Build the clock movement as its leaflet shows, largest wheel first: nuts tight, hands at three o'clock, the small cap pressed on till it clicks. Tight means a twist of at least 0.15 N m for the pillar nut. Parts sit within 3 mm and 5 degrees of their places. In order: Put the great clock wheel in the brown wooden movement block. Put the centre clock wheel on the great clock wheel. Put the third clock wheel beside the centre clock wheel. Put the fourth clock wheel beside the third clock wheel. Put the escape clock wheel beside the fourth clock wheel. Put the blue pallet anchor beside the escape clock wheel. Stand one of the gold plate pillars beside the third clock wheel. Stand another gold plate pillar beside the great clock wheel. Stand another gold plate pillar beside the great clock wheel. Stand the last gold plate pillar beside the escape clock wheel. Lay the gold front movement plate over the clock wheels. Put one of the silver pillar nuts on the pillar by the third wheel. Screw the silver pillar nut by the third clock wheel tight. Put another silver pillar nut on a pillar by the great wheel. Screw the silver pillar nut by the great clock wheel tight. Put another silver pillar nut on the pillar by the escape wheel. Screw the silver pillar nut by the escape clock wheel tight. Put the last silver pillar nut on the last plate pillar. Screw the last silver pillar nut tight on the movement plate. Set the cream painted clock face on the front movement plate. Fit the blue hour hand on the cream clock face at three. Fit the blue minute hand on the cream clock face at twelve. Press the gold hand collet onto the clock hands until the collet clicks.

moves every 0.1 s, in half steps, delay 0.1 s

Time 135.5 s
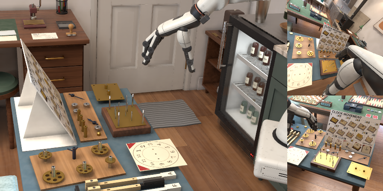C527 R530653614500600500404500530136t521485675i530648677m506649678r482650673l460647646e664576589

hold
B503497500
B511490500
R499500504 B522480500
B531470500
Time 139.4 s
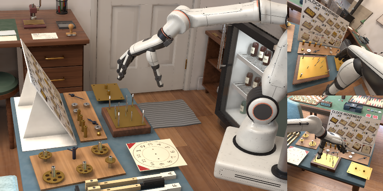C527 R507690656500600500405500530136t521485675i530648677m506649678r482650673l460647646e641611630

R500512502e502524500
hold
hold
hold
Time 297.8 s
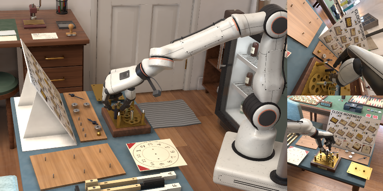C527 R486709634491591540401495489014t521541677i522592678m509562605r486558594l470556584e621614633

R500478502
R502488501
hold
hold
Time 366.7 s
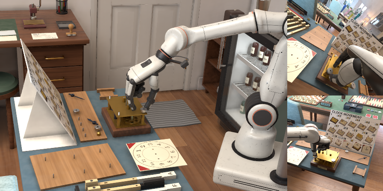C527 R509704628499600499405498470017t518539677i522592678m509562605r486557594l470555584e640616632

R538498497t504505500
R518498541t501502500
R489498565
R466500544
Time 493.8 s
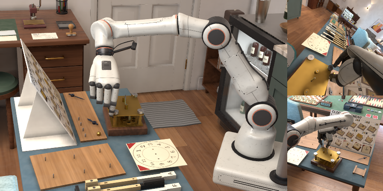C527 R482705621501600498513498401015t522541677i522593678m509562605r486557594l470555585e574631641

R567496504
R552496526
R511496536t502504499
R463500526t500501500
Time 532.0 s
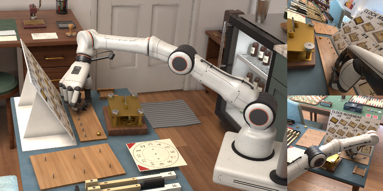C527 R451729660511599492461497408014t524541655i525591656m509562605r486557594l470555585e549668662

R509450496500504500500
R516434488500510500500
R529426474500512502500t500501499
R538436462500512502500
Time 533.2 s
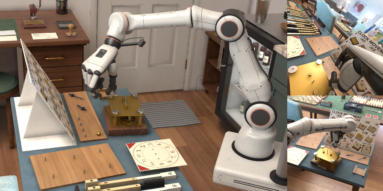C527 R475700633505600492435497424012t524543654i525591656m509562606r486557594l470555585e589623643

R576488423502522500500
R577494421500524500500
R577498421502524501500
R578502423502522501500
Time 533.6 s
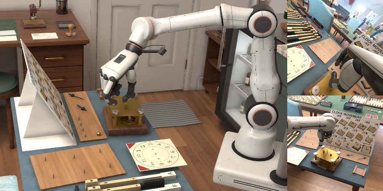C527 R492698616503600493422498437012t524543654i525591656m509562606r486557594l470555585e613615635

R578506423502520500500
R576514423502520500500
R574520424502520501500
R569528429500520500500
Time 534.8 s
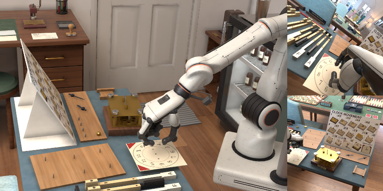C527 R526716581500600497405499468012t524543654i525591656m509562606r486557594l470555585e642616642

hold
hold
hold
R499500504
hold
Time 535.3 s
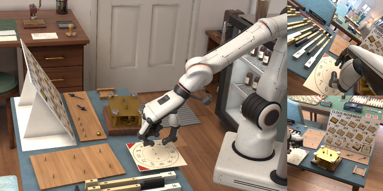C527 R526716580500600496405499468012t524543654i525591656m509562606r486557594l470555585e642616642

hold
hold
Rt500499501i499502501
Rt500486512i498517507m499503509r499500504
Rt499456520i498549508m497528540r498509532l501498513
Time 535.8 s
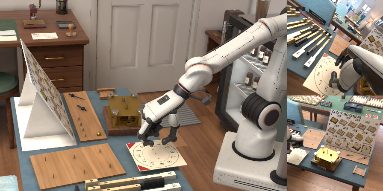C527 R525716581500600496405499468012t524543654i525591656m509562606r486557594l470555585e642616642

Rt497425508i501571497m495580553r493552561l496520551
Rt494425487i503563490m496605535r492606551l489577560
Rt498450478i507545484m500594503r497609520l481620520
Rt497477482i506524489l490598485
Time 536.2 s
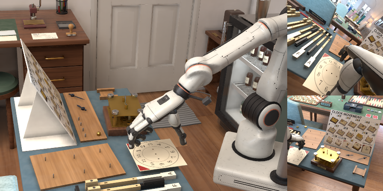C527 R525716581500600496405499468136t520462663i525668656m504652661r478632660l462600649e642616642

Rt501491490m502519491r505525491l495552467
Rm500506496r502515491l502515484
Rt502498498l501507492
R500504500t501506504i500493507m500495507r500499504l503495506
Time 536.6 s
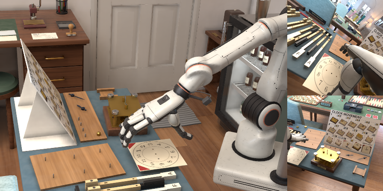C527 R525716581500600496405499468136t521448650i530685648m506684649r482682646l455679616e642616642

R500512500t501509509i500488512m500488512r500489512l504489513
R502522500t500512511i500487512m500488512r500488512l503491511
R502528500t500511509i500487511m500487511r500488511l502491510
R500530500t500510507i500492507m500490509r500495505l501495505
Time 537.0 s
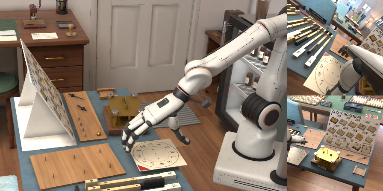C527 R525720580500600496405499468136t521458659i530673660m506673660r482673656l459669628e641616641

R500532502t500509505m500495504r500495504l501495505
R500526502t500505504i500501500m500500499r500496503l501496503
R502522501t500496498i500498501m500500499
R502514501t500492496i500497502m500498502l500499501
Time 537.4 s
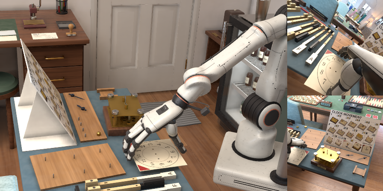C527 R525726580500600496405499468136t521468666i530667665m506667665r482667662l460662635e638615640

R500506502t500498498
Rt500503501
Rt500505502
Rt500501500
Rt500503501i500497502m500497501r500493505l500493506
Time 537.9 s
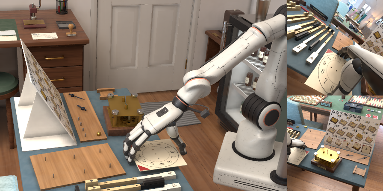C527 R525728580500600496405499468136t522467664i530664667m506665668r482665663l460662635e637615639

Rt500504503i500496504m500495504r500495504l500494505
Rt500505503i500496503r500494504l500494504
Rt500504503i500495503m500496503r500494503l500495504
Rt500502502i500498501m500495504r500494503l500495503
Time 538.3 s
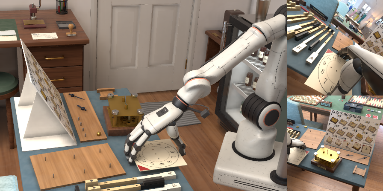C527 R525727580500600496405499468136t522470667i530661670m506660672r483660667l460655640e637615639

Rt500499499m500494503r500499500l500495504
Rm500494503r500501499l500495503
Rm500492503l500496503
Rl500496503
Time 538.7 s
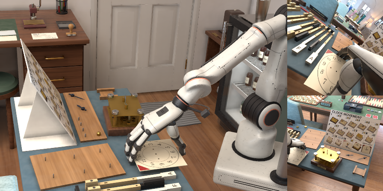C527 R525727580499600496405498468136t522469666i530660671m506658674r482658668l460648645e637615640

Rm500493503
Rt500505502i500496501m500497500l500501499
R503502503t500510504i500494502m500496500r500499500
R502498501t500513505i500492503m500494500
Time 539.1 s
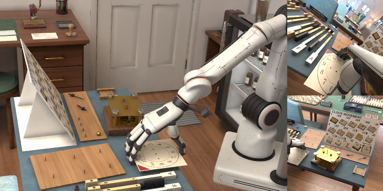C527 R525727580499600496405497468136t522470666i530659671m506657675r482659668l461644647e637615640

R502490501
R500484500t498509502i500491503m500492501r500498501l499505497
R500478500t497507502i500489504
R500482502t496507501
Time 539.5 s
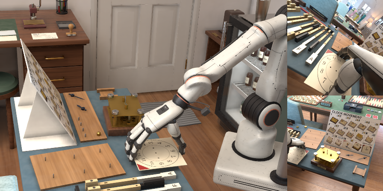C527 R525725580500600496405499468136t523474669i530660670m506658674r482659667l461645647e638616640

R500490502
R500496502
hold
hold
R500490502
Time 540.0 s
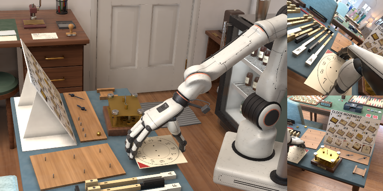C527 R525723580500600496405499468136t522473668i530659671m506658674r482659667l461645647e639616640

R500482502
R500470502
R500460502
R494444510t498506502r500497501
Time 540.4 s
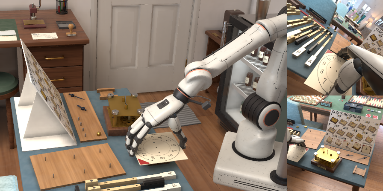C527 R525719580500600496405499468136t522473668i530659671m506658674r482659667l461646647e640616641

R485436524500502500500
R469432549500504500500
R457438568
R448450581500504500500
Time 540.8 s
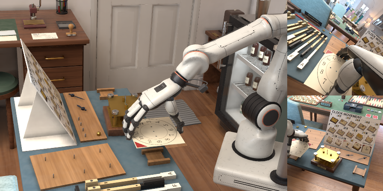C527 R522707586499600496405498470136t522472668i530658671m506657674r482658668l461646647e645617642

R445462586500506500500
R444472588502506500500
R442478591502504500500
R442484591502504500500
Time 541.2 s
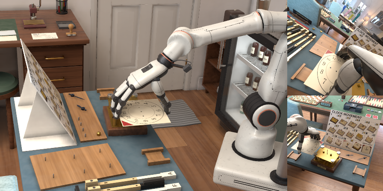C527 R508698606500600495404499473136t522472668i530658671m506657674r482658668l461646647e641616636

R441488593502506501500
R441490593502506501500
R444494590500506502500
R447498583
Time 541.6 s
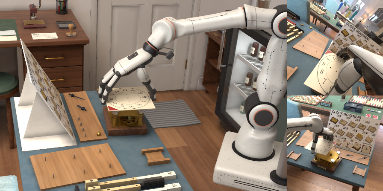C527 R495695626500600495403499476136t522472668i530658671m506657674r482658668l461646647e629614633

R454502573502504501500
R469506551
R483506531
R495502512
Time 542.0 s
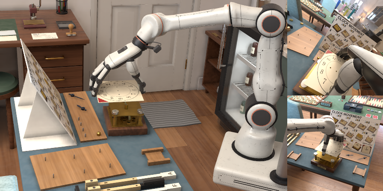C527 R486697640501600495402499478136t522472668i530658671m506657674r482658668l461646647e618615635

hold
R502498500
hold
hold
hold
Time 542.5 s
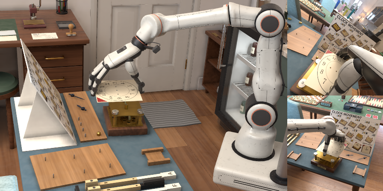C527 R486697641500600496402499478136t522472668i530658671m506657674r482658668l461646647e617615636

R504498499
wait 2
R502496500
hold
Rt499507501i499491503m501492502r500497501
R508498500
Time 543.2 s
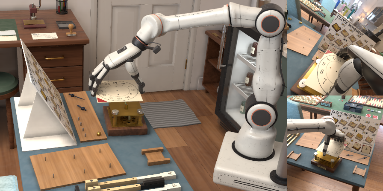C527 R486697641500600496402499478136t522472668i530658671m506657674r482658668l461646646e617615635

R517500496
R527500491
R534500487500502500500
R532502488
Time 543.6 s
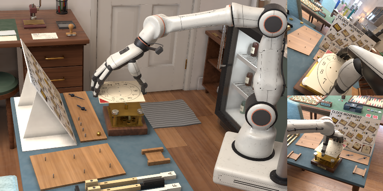C527 R489697640500600496402499478136t522472667i530658671m506656675r482658668l461646646e620614635

R525500492
R516500496
R506500499
R502504500
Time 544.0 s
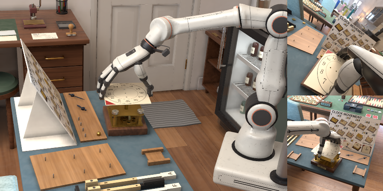C527 R494698638499600496402499479136t523472667i530658671m506656675r482658668l461646646e626614634

R502506501
R502506501
R502506501t497507502r501498501
R502504500
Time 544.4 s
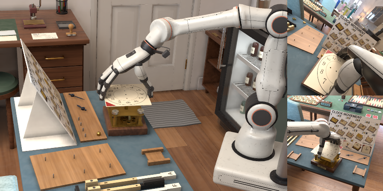C527 R494699638500600496402499479136t523472667i530658671m506656675r482658668l461646646e626614634

hold
hold
R500498502i500491503r500497501
hold
R502504501498500500500
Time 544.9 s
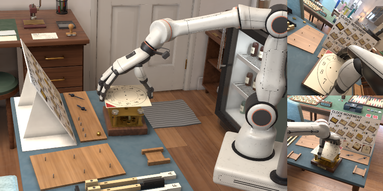C527 R494700638500600496402499479136t522472667i530658671m506656675r483658668l461646646e625614634

R502516501496500501500
R502524501
R500524502498500500500
R502516501
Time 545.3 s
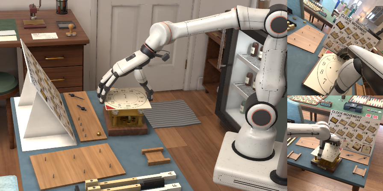C527 R494704638500600494402498479136t522471667i530658671m506656675r483658668l461646646e624614634

hold
R502500501
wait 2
Rt498504502i500495502m500496501r500498501l500501499
Rt500499500i500499500m500499500r500499500l500501500
Ri500501499m500501499r500501499
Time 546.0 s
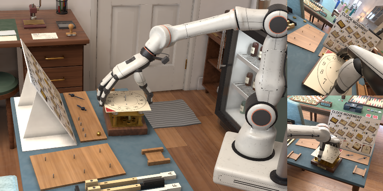C527 R494706638499600494402498479136t521471667i530658671m506656675r483658668l461645647e624614634

Rt502498499i500502499m500502499r500502499l499503498
Rt500498498i500502498m500502498r500503498l500502499
Rt508496497i500503498m500503498r500503498l500503499
Rt495493496i500508493m500510491r500508493l500511493
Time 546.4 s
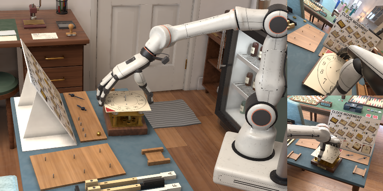C527 R494706638500600494402498479136t523468666i530661669m506659673r483660667l460648645e624614634

Rt498495497m500510491r500509493l501509493
Rt495498499i500505496l500514489
Rt500501500m499503498
R502490500
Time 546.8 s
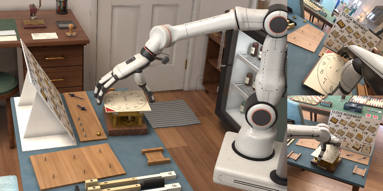C527 R494706638499600494402498479136t521463663i530668663m506669664r483669659l462658638e624614634

R502476500l499505496
R500458500l499505496
R500446500
R502444501
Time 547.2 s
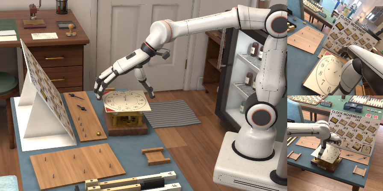C527 R494701638499600494402498479136t521464663i530668663m505670664r483670659l461663634e625614634

R502452501
R500466502
hold
hold
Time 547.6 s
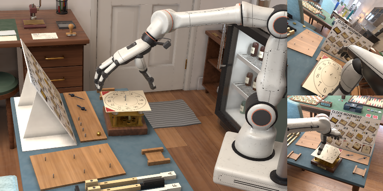C527 R494691638499600494402498479136t521464663i530668663m505670664r483670659l460665633e627614633

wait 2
Rt500501500i499499501m500498501
Rt500505504i497495505m500483504r499488504l500499500
Rt504510508i494488510m501425491r499441504l501471516
Rt495517510i493483511m502404462r502398471l506420511
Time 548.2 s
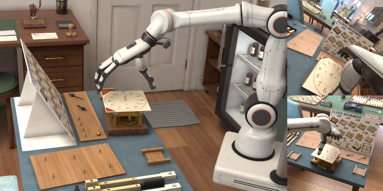C527 R494691638499600494402498479136t521465664i529667665m505665666r482667660l461664633e627614633

Rt500517509i494482509m503421444r504407437l509397472
Rt503510505i497490504r505450435l508426436
Rt503504502m501491480l505471444
Rm501497490l502498473
